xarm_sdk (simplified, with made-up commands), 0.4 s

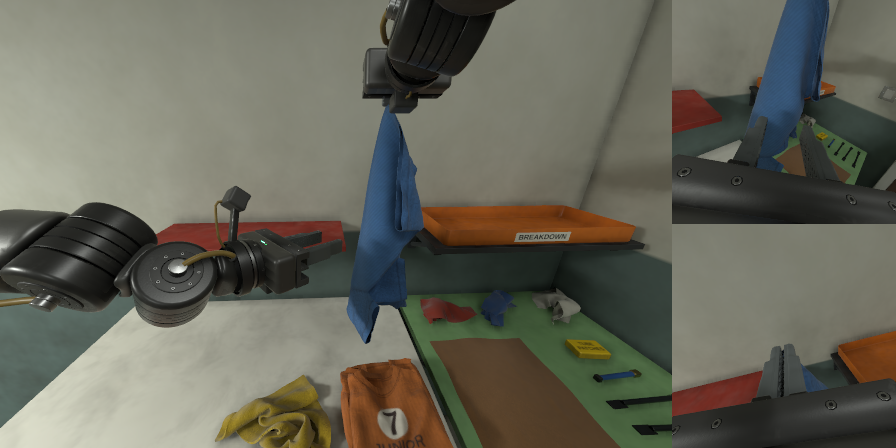R 616 -98 1496, 99 -2 -17, -2 -100 0, 3. L 503 17 1271, 68 -73 -7, -73 -68 0, 40. Base. Head 0 20. Camera 144 -2 1434, 94 0 -35, 0 -100 0
right.set_servo_cartesian([616.1, -97.7, 1496.0, -179.2, -80.3, -1.7])
right.set_gripper_position(23)
left.set_servo_cartesian([503.2, 16.9, 1270.6, -178.7, -85.8, -48.1])
left.set_gripper_position(309)
base.move(0.0, 0.0, 0.0)
head.move(-0.1, 20.2)

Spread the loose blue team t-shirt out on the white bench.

right.set_servo_cartesian([615.4, -95.6, 1496.9, -179.7, -80.4, -1.3])
right.set_gripper_position(20)
left.set_servo_cartesian([502.4, 19.0, 1270.5, -178.9, -85.9, -47.9])
base.move(-4.3, -0.2, 6.1)
